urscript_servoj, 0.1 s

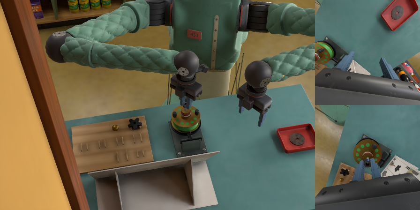R joints 108 34 -86 115 -71 96 -67, 624 -26 162, 0 0 -100, 50 86 0, 19. L joints 127 48 -109 110 116 -91 20, 689 213 203, 0 0 -100, 61 79 0, 75. Torso joints 455. Camera 1808 104 1514, -65 -13 -75, -16 99 -4
servoj([1.8813, 0.5932, -1.5005, 2.0108, -1.2399, 1.6768, -1.1713]) # right
rq_move(211) # right
servoj([2.2195, 0.8339, -1.8942, 1.9195, 2.0189, -1.5861, 0.3575]) # left
rq_move(80) # left
set_torso([0.455])

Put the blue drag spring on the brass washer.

servoj([1.8737, 0.5943, -1.5038, 2.0153, -1.2496, 1.6715, -1.1704]) # right
rq_move(222) # right
